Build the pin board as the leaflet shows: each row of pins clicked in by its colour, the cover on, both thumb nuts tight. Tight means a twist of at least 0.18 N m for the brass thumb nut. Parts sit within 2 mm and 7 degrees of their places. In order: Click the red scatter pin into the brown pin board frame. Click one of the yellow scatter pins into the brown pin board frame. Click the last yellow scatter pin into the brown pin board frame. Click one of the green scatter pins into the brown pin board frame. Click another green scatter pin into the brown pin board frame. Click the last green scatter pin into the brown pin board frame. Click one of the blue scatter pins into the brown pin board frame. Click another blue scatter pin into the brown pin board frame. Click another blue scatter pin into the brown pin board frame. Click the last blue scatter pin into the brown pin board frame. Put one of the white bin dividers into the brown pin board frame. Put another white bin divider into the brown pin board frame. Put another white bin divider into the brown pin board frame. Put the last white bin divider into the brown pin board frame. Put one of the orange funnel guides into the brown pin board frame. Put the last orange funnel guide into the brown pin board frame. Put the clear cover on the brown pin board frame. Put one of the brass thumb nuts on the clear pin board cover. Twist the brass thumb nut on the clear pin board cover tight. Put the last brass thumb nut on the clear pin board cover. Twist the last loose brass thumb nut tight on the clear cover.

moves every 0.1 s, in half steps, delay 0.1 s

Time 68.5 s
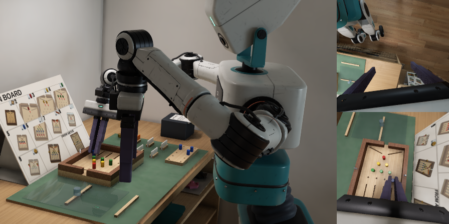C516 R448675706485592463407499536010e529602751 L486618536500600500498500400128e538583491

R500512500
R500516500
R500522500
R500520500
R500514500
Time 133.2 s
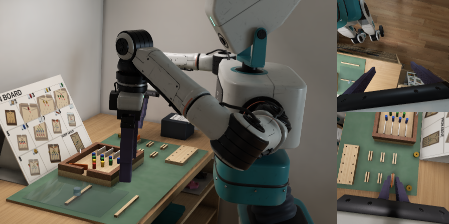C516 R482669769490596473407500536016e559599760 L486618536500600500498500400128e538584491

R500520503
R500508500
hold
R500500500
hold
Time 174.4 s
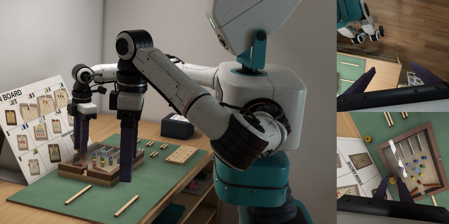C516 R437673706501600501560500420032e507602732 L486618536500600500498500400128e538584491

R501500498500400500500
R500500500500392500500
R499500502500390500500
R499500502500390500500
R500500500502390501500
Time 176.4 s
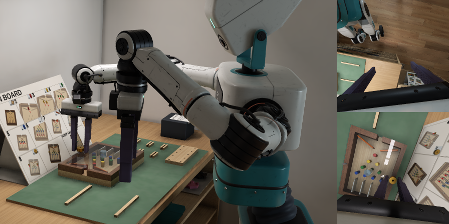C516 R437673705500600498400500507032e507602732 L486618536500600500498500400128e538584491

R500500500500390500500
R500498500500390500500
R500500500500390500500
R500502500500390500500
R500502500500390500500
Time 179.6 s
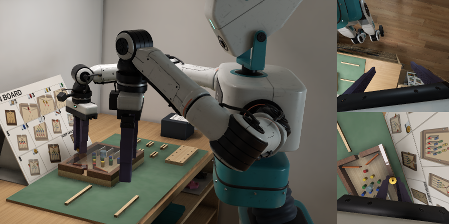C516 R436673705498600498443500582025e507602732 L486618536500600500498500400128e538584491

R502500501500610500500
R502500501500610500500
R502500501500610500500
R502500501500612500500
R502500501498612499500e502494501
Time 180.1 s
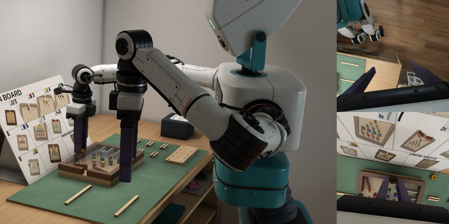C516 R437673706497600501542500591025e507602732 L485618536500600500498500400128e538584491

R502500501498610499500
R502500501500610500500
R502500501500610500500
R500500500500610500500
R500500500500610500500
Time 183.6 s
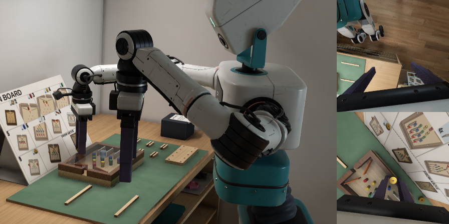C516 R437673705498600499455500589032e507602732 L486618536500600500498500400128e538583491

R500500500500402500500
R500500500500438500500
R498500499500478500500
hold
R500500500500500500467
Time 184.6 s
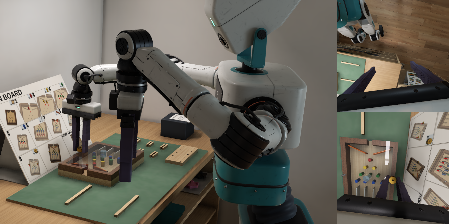C516 R437673705499600498409500541024e507602732 L486618536500600500498500400128e538583491

R500500500500584500500
R500500500500602500500
R500500500500606500500
R500500500500606500500
R500500500500606500500
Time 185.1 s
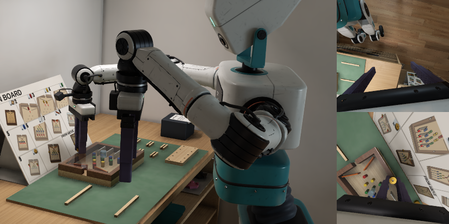C516 R437673705498600499459500591024e507602732 L486618536500600500498500400128e538583491

R502500501500606500500e503496502
R502500501500606500500
R500500500500606500500
R500500500500606500500
R500500500500606500500
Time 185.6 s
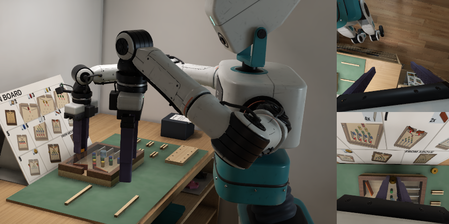C516 R437673706498600501555500583024e507602732 L486619536500600500498500400128e539583491

R500500500500606500500
R500500500500606500500
R500500500500608500500e502496501
R499500502500608500500
R499500502500602500500
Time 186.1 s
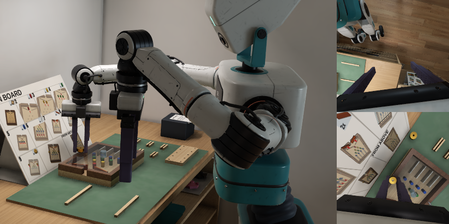C516 R437673706500600502600500500025e507602732 L486619536500600500498500400128e538583491

R500500500500564500500
hold
hold
R498500499
R498500499500502500515
R498500499499502502513
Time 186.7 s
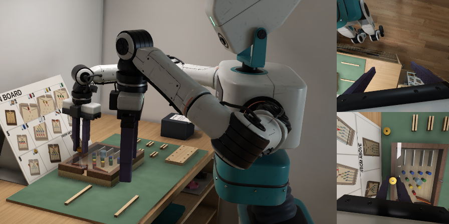C516 R437673706501600502589500454024e507602732 L486618536499600500498500400128e538583491

hold
R500500500500502500500
R502498501
R502486501
R502470504500494500500
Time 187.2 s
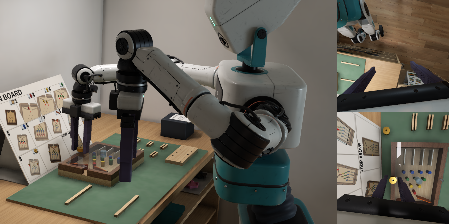C516 R437673706501600502588500453037e507602732 L486618536500600500498500400128e538583491

R504460515500460500505
R508460530500424500500
R512474551500406500500
R516490563500404500500
R517498572501404498500
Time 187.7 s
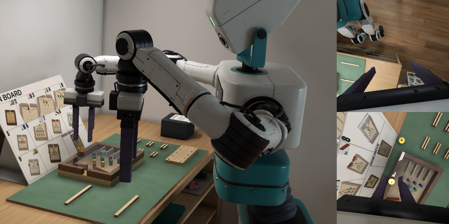C516 R439664713499600502600501499039e510599736 L486618536500600500498500400128e538583491

R519500573501404498497
R517500572500404500500
R514500572500404500500
R516502571502404501500
R517504569502404501500
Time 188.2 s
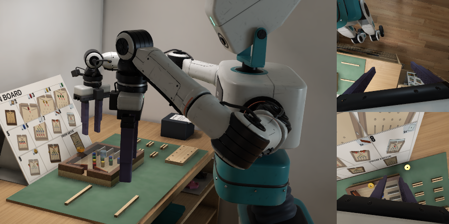C516 R443664732498600501563500578039e517599743 L486618536500600500498500400128e538583491

R514514562500404500500
R511528553500404500500
R505544534500404500500
R499548514500404500500
R499542502502402501500e500506500
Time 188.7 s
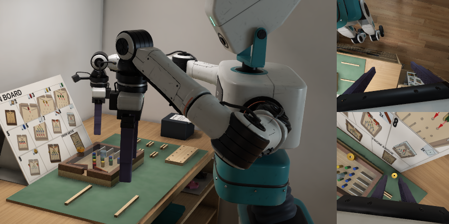C516 R446670747498600499477501597039e522601746 L486618536500600500498500400128e538583491

R500530497502410501500
R500516500500444500500
R500508500
hold
hold
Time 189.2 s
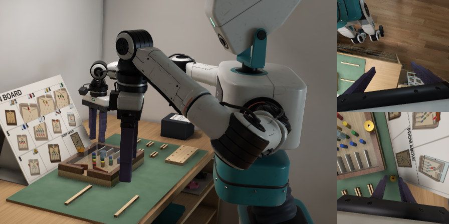C516 R446677747499600498425500566039e521603745 L486618536499600500498500400128e538583491

hold
R502514504
R505526506
R505528504
R502524501
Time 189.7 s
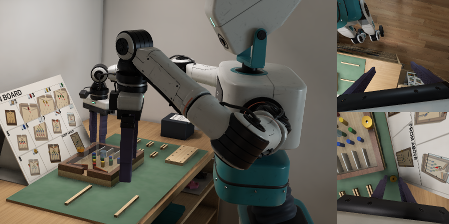C516 R447681748499600498425500567039e521604746 L486618536500600500498500400128e538583491

R500518500
R500512500502500501460
hold
hold
hold
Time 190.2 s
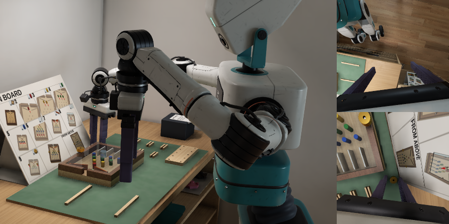C516 R447683748498600499425499567039e522605746 L486618536499600500498500400128e538583491

hold
hold
R500500500
R500486500
R500468500500494500500
R500444500500466500500
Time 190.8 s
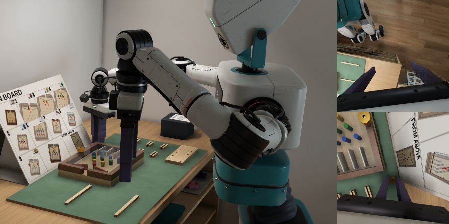C516 R447683748498600499425500567024e522605746 L485619536500600500498500400128e538583491

R503428500498438499500
R511428485498424499500
R520442465501422498500
R529466447501422498500
R535488434500422500500
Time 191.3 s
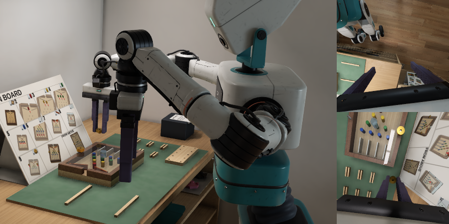C516 R449666744499600498402499518024e525599748 L486618536500600500498500400128e538583491

R539498429498422499500
R538500427500424497500
R537502425500424497500
R537502428498422499500
R536502430498422499500e505494504
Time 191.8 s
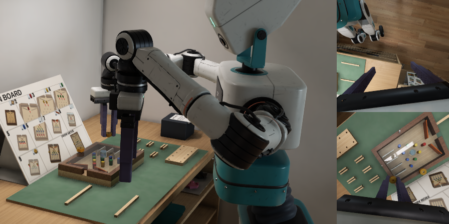C516 R460665725501600499415500447024e530599751 L486618536500600500498500400128e538583491

R536500430498422499500
R538498427498422499500
R540498428500424497500
R538498427500424497500
R536500427498422499500
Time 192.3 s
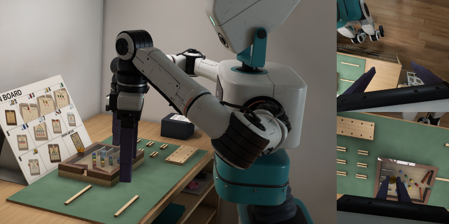C516 R470665706502600500474500403024e530599751 L486619536500600500498500400128e538583491

R531504433500422500500
R527508446500424500500e479498488
R519516464498424499500e489498495
R510522483498428499500
R502518494500454500500
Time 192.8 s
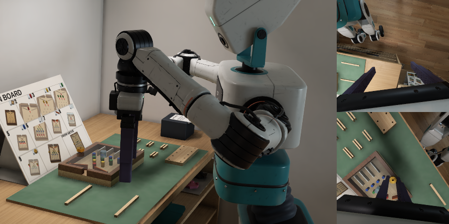C516 R478667690502600501546501411024e525599748 L486619536500600500498500400128e538583491

R500510500500484500500
R500504500
hold
hold
R498504499
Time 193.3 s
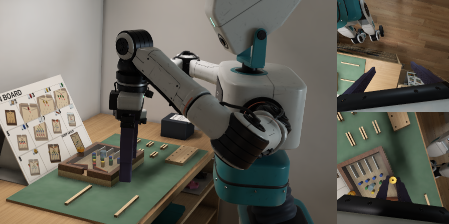C516 R479669689502600501563500422024e525600748 L486618536499600500498500400128e538583491

R497506498
R497508500
R500506503
R500506500
R498502499
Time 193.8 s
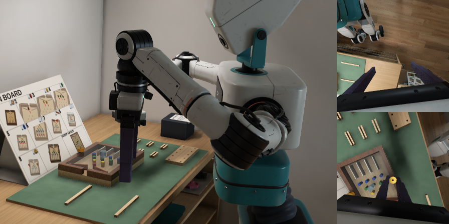C516 R478671689502600501563500422024e525601748 L486618536500600500498500400128e538583491

R498500499
R500500497
R501502498
R502502501
R500506500
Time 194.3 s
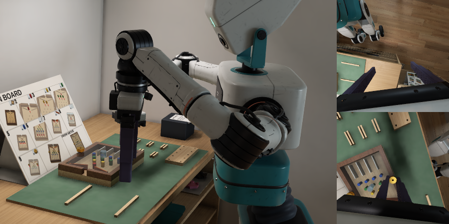C516 R478671689502600502563500422024e524601748 L486618536500600500498500400128e538583491

R500508500
hold
hold
R500508500500546500500
R500508500500592500500
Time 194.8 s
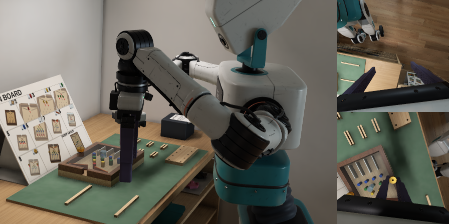C516 R478672689502600502559500419024e525601748 L486618536499600500498500400128e538583491

R498508499500608500500
R497508500500610500500
R497506500500610500500e500502500
R497506500499610502500
R497506500499610502500
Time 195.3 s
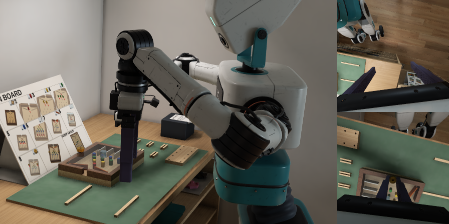C516 R478672689502600500464500407024e524602748 L486618536499600500498500400128e538583491

R497506500500612500500e498502499
R497506500500612500500
R497506500499610502500
R499506502499610502500
R499506502499610502500e503496502
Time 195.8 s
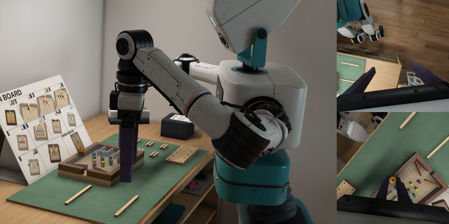C516 R478672689500600498401500483024e525603748 L486618536499600500498500400128e538583491

R498506503500612500500
R496506502500612500500
R496506502502610501500
R496506502502610501500
R496506502499612502500
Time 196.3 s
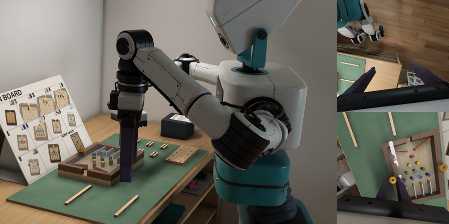C516 R478672689499600499435500576024e525603748 L486618536499600500498500400128e538583491

R496506502500612503500
R497506500502610501500e498500499
R499506502500610500500
R499506502500610500500
R499506502500610500500
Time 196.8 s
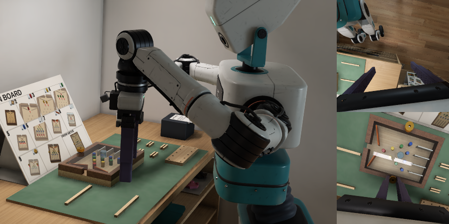C516 R478672689498600500532500595024e525603748 L486618536499600500498500400128e538583491

R497506500500612500500
R497506500500612500500e497498498
R497506500500610500500
R497506500500610500500
R499506502500610500500
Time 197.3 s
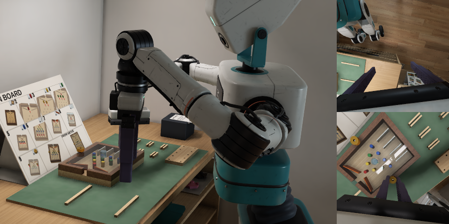C516 R478672689499600502598500521024e525604748 L486618536499600500498500400128e538583491

R500506500500604500500
R500506500500566500500
hold
R500506500500504500500
hold
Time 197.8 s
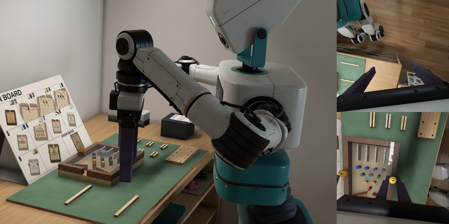C516 R478672689500600502593500462024e525605748 L486618536499600500498500400128e538583491

R500506500500500500515
R500506500500500500508
hold
hold
hold
hold
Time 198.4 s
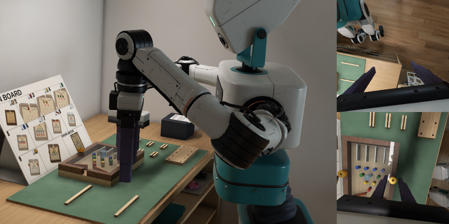C516 R478673689501600502593500462036e525605748 L486618536500600500498500400128e538583491

R500500500500498500500
R499498502500484500500
R499498502500464500500
R499498502500434500500e498494499
R500500500500408500500
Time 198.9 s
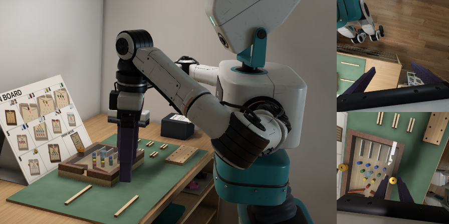C516 R478672690500600502598500481032e525605748 L486618536500600500498500400128e538583491

R498500499500396500500
R500500500500392500500
R500500500500392500500e498494499
R501502498500392500500
R500500500500392500500
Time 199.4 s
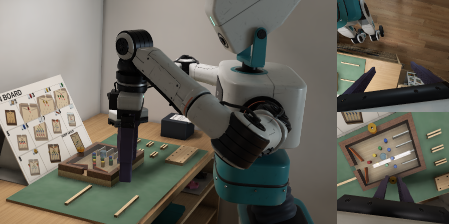C516 R477672689498600502570500572032e525604748 L486618536500600500498500400128e538583491

R500500500500392500500
R499500502500394500500
R499500502500394500500e498494499
R500500500500392500500
R498500499500392500500
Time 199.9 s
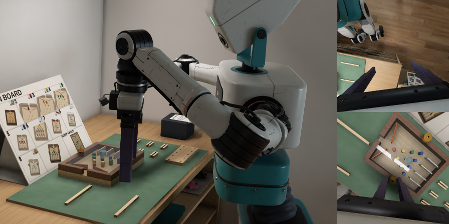C516 R477672689498600500476500597032e525603748 L486618536500600500498500400128e538583491

R500502500500392500500
R499500502500392500500
R502500501500394500500e500494500
R503500500500394500500
R501500498500392500500
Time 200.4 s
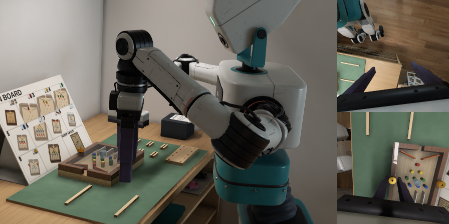C516 R478673689499600498405500530032e525603748 L486619536500600500498500400128e538583491

R500500500500392500500
R500500500500392500500
R500500500500392500500e498492499
R500500500500394500500
R500500500500394500500
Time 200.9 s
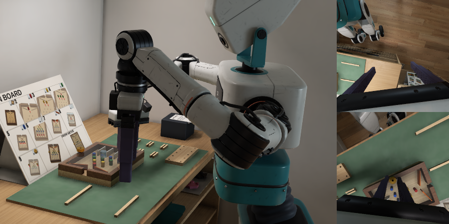C516 R478672689501600498424500435032e525602748 L486618536500600500498500400128e538583491

R500500500501392498500
R500500500501392498500
R500500500500392500500
R501500498500392500500e498496499
R501500498500394500500
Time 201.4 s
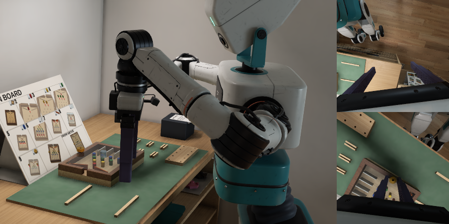C516 R478672689502600500516500401032e525602748 L486618536500600500498500400128e538583491

R500500500500400500500
R499500502500438500500
R499500502500478500500
R500500500
R500500500500500500468
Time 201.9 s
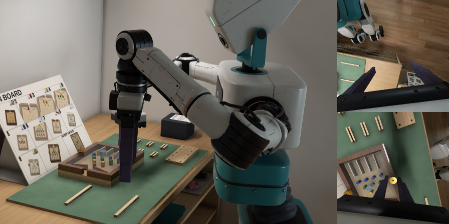C516 R478672689502600501568500427032e525602748 L486618536500600500498500400128e538583491

hold
hold
hold
R500500500
hold
R500500500502508501500
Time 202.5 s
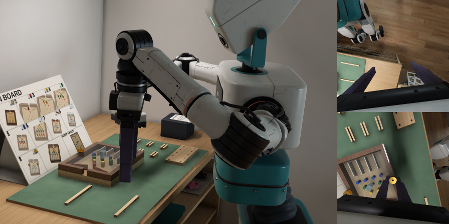C516 R478672689502600501568500426024e525602748 L486618536500600500498500400128e538583491

R500500500502548501500
R500500500500588500500e498496499
R500500500500606500500
R500500500500610500500
R500500500500610500500
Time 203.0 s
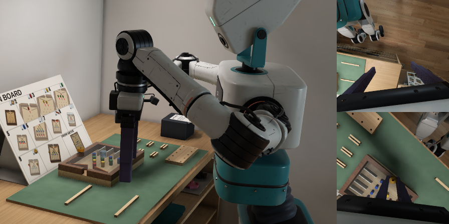C516 R478672689502600500509500400024e525602748 L486618536500600500498500400128e538583491

R500500500500610500500
R500500500500610500500e500500500
R500500500500610500500
R500500500499612502500
R498502499500612500500
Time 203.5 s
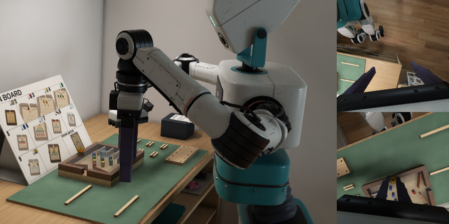C516 R478673689501600498418500442024e525602748 L486618536500600500498500400128e538583491

R498500499500610500500e497498498
R498500499499610502500
R498500499499610502500
R498500499499610502500
R498500499500610500500e497496498
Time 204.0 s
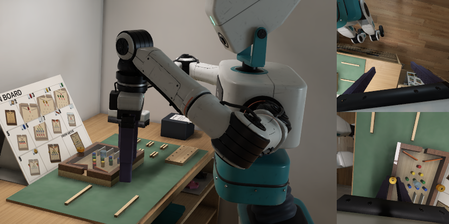C516 R478673689499600498409500542024e525603748 L486618536500600500498500400128e539583491

R498500499500610500500
R498502499500612503500
R498502499500612503500
R498502499500610500500
R498502499500610500500
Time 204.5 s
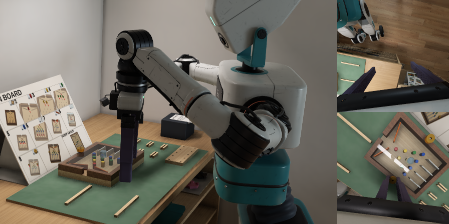C516 R478673689498600500491500600024e525603748 L486618536500600500498500400128e538583491

R498502499500610500500
R497500500500610500500e498498499
R497500500502610501500
R497500500502612501500
R497500500500612500500
